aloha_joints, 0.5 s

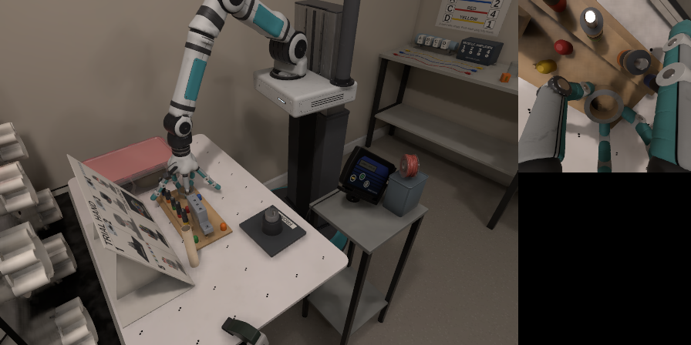R joints -17 47 103 -1 25 117, 579 162 30, 9 2 -100, -16 -99 -4, 54, tips 0 -37 146, 111 -36 131, 20 28 147, -20 28 147, -110 -35 132. Torso joints 715. Base. Camera 730 1063 743, -35 -72 -60, -89 46 -3
[-0.303, 0.824, 1.799, -0.009, 0.428, 2.039, 0.34, 0.000, -0.037, 0.146, 0.111, -0.036, 0.131, 0.020, 0.028, 0.147, -0.020, 0.028, 0.147, -0.110, -0.035, 0.132, 0.715, 0.000, 0.000, 0.000]

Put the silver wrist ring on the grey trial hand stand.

[-0.305, 0.691, 1.849, 0.002, 0.499, 2.009, 0.23, 0.000, -0.020, 0.140, 0.101, -0.033, 0.139, 0.011, 0.015, 0.141, -0.012, 0.016, 0.141, -0.101, -0.032, 0.139, 0.715, 0.000, 0.000, 0.000]
